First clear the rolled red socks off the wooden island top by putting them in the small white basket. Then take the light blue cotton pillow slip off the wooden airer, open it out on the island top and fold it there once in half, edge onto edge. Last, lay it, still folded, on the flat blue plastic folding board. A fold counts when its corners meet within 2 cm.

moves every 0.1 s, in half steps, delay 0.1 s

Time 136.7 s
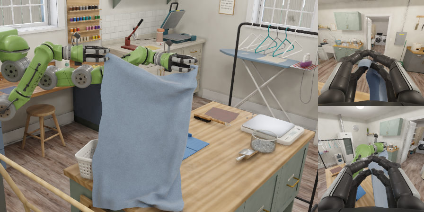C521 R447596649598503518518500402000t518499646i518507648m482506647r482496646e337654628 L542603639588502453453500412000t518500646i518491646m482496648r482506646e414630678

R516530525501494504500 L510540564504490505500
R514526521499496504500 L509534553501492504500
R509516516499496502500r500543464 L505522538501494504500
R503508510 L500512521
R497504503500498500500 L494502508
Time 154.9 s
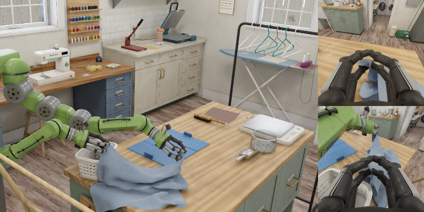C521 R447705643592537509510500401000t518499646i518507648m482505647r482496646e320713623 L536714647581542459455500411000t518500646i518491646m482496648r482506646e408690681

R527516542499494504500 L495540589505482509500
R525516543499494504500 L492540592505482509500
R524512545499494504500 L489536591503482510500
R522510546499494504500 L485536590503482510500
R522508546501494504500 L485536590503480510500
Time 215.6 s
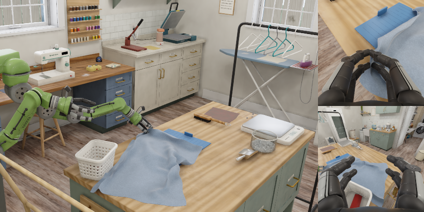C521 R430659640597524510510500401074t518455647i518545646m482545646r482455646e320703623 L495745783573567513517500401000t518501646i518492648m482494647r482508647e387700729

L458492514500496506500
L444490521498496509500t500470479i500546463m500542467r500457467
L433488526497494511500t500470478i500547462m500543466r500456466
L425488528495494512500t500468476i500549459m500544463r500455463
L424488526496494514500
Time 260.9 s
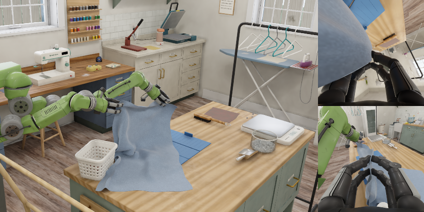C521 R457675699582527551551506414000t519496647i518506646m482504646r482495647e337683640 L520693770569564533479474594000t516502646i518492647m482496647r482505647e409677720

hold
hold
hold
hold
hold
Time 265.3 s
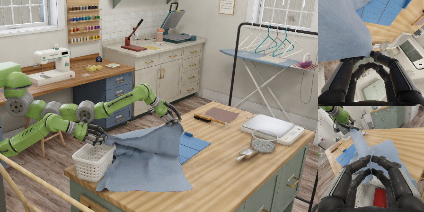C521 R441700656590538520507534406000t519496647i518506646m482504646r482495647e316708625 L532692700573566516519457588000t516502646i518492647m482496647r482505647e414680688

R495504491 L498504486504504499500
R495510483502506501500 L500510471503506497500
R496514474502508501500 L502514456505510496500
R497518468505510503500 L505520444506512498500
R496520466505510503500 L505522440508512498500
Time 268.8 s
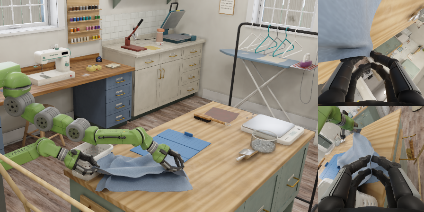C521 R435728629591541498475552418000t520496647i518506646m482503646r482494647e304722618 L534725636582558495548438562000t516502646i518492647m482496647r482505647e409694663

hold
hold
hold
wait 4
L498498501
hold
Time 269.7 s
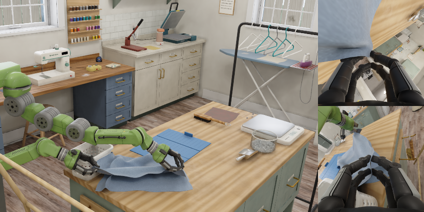C521 R435728629591541498475552418000t520496647i518506646m482503646r482494647e304722618 L534725636582558495548438562000t516502646i518492647m482496647r482505647e409693663

hold
hold
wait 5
R491514498496500501500 L494502500
R489520497497500503500 L493510498
R486532494497500505500 L490522493500502500500
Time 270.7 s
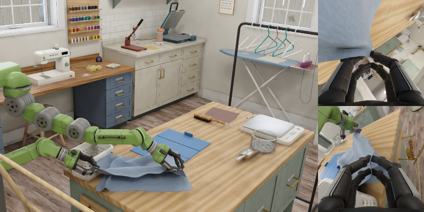C521 R434729629591542498475552418000t520496647i518506646m482503646r482494647e303722618 L534726636582558495548438562000t516502646i518492647m482496647r482505647e409694663

R481538491498500507500 L487530491501504502500
R478550488497500509500 L485538490501506502500
R478562490495500510500 L485538490501506502500
R481568493495500510500m500458464 L487540491
R487530498497500505500 L490532493501504502500
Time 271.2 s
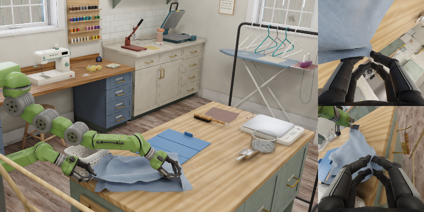C521 R431739627587549498471550419000t520495647i518506646m482503646r482494647e301724617 L531736634580559493551438560000t516502646i518492647m482496647r482505647e407700662

R485530498500500506500 L486528494
R487526498500500506500 L486522494500504500500
R489520499 L488516495
R494512500501502504500 L493510498
hold
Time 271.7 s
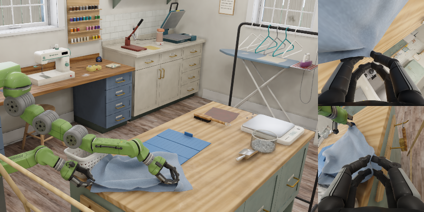C521 R429745627585552498468549419000t520495647i518506646m482503646r482494647e300724617 L529742633579560491553439559000t516502646i518492647m482496647r482505647e406703662

R496500499
R494500500
L496496499
hold
hold
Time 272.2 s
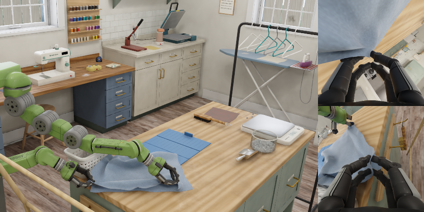C521 R429745627585553498467549419000t520495647i518506646m482503646r482494647e300724617 L529742633579560491553439559000t516502646i518492647m482496647r482505647e406703662

hold
hold
hold
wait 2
L500490500498500501500
L502484499494496500500
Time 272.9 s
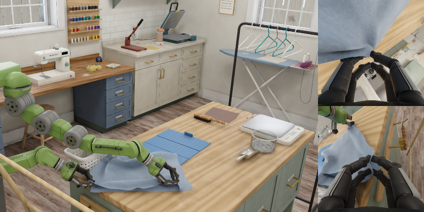C521 R429745627585553498467549419000t520495647i518506646m482503646r482494647e300724617 L529742633579560491553439559000t516502646i518492647m482496647r482505647e406703662

L506470498487490498500
L508464498480488497500
L512456497479486498500
L510460499479486498500
L508466498485488498500i500547462
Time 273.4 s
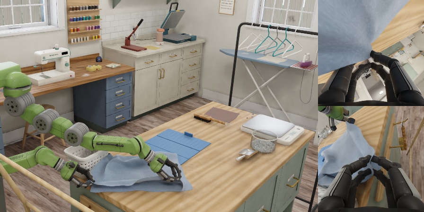C521 R429745627585553498467549419000t520495647i518506646m482503646r482493647e300724617 L532735632580559491546448572000t516502647i518492647m482496647r482505647e408697662

Rr500545462 L504478499489492499500
hold
L498492501
hold
hold
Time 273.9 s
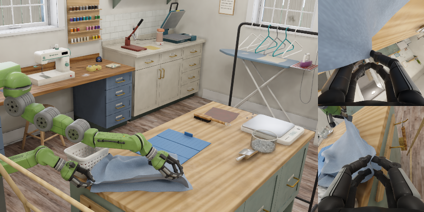C521 R429745627585553498467549419000t520495647i518506646m482503646r482493647e300724617 L533732632581558492542453578000t517502647i518492647m482496647r482505647e409694661

hold
hold
hold
hold
hold
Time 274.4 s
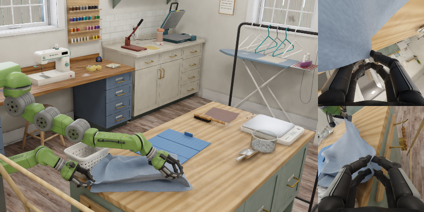C521 R429745627585553498468549419000t520495647i518506646m482503646r482493647e300724617 L533732632581558492542453578000t517502647i518492647m482496647r482505647e409694661

L496494499501502498500
L494496493501504498500
L490500486504508499500
L486504479508510500500
L483508476510510499500
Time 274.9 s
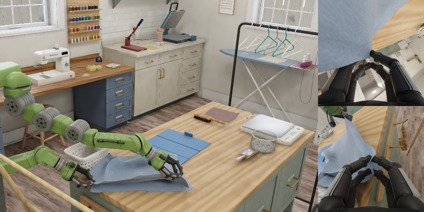C521 R429745627585553498467549419000t520495647i518506646m482503646r482493647e300724617 L532732630581558490544452576000t517502647i518492647m482496647r482505647e408696661

L481510472510512499500
L479514473511512501500
L480514475511512501500
Rt499531480i500461472m500463472r500540471 L482516480511512501500
Rt499525485i500468480m500470480r500532479 L483514484509510502500
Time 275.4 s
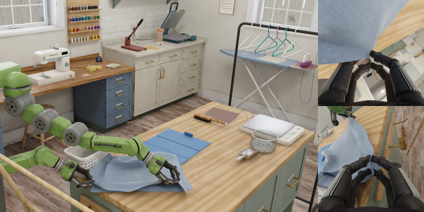C521 R429745627585553498467549419000t520495647i518506646m482503646r482494647e300724617 L528736623579560488551445566000t516502647i518492647m482496647r482505647e406698658

Rt499519490i500476487m500478487r500525486 L486510487506506500500
L487506491504504501500
hold
hold
hold
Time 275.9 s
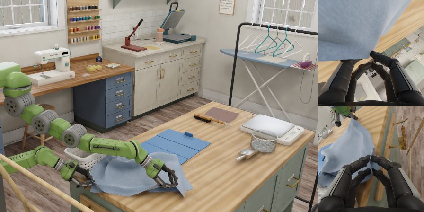C521 R429745627585553498467549419000t520495648i518506646m482504646r482493647e300724617 L527739621578561487554443562000t516502647i518492647m482496647r482505647e405700657

hold
hold
hold
L497496503
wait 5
L489502499502502501500
L486506496504504505500
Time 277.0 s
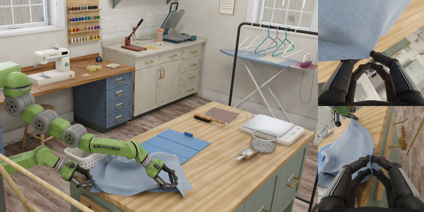C521 R429745627585553498467549419000t520495648i518506646m482504646r482493647e300724617 L527739621578561487554443562000t516502647i518492647m482496647r482505647e405700658

L481510493505506509500
L479506492507508510500
L473510493508508512500
L473504493506506513500
L471504494505506515500
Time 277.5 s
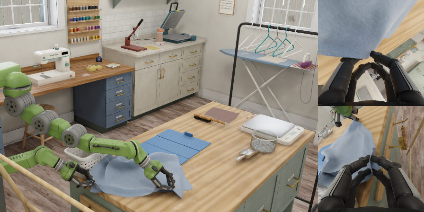C521 R429745627585553498467549419000t520495648i518506646m482504646r482493647e300724617 L522742619572568487562445555000t516502647i518492647m482496647r482505647e405699657

L471504494505504515500
L476504495504504513500
L482500495503502510500
L487498498502502506500
L492498500
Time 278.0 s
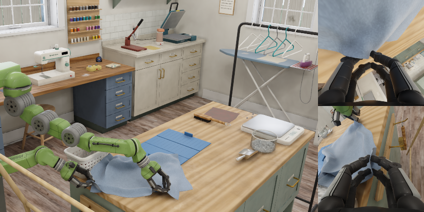C521 R429745627585553498467549419000t520495648i518506646m482504646r482493647e300724617 L517744618564576487570450552000t516502647i518492647m482496647r482505647e405697656

hold
hold
hold
L498498501499500498500
L501498504499498496500
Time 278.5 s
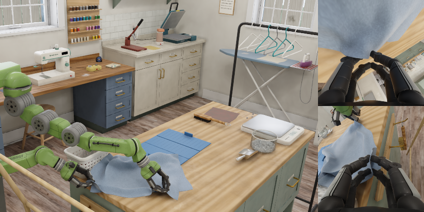C521 R429745627585553498467549419000t520495648i518506646m482504646r482493647e300724617 L517744618564576487570450551000t516502647i518492647m482496647r482505647e405697656

L508498506498498492500
L515496508496496487500
L518498511495496483500
L520500511495496483500
L520498511496496480500
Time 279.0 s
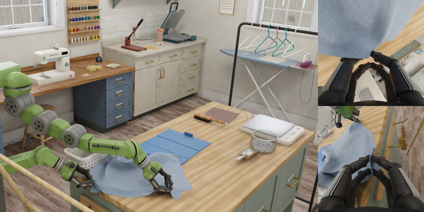C521 R429745627585553498467549419000t520495648i518506646m482504646r482493647e300724617 L522744620572568486562445555000t516502647i518492647m482496647r482505647e405700657

L517498509497496482500
L510498507496498487500
L506496505497498490500
hold
hold
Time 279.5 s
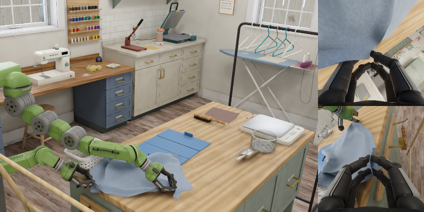C521 R429745627585553498467549419000t520495648i518506646m482504646r482493647e300724617 L526744621579560486555441558000t516502647i518492647m482496647r482505647e404702658

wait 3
Lm500544463r500456463
Lt502478485i500535475m500533476r500467476
Lt502502496i500509492m500506493r500494493
Lt502519500i500488499m500484499r500516499
Lt502521500i500484499m500482500r500518500
Lt501520501i500482501
Lt500508500i500491501
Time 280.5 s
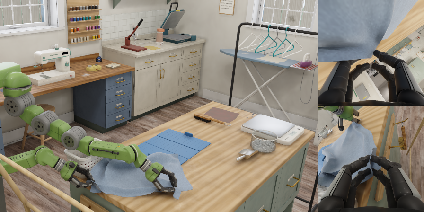C521 R429745627585553498467549419000t520495648i518506646m482504646r482493647e300724617 L526744621579560486555440558022t518520646i518482646m482483646r482517646e404703658

Lt500501501
Lt500497500i500501500
Li500501500
Lt500499500
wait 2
L494492495
L491484490501502502500
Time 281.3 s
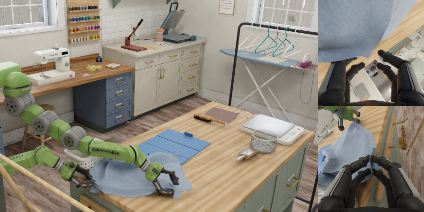C521 R429745627585553498467549419000t520495648i518506646m482504646r482493647e300724617 L526744621579560487555440558031t518523647i518477646m482477646r482523646e404702658

L486476481502504506500
L484468475500506508500
L481452478494500514500
L480440489485490521500
L480432502471472527500
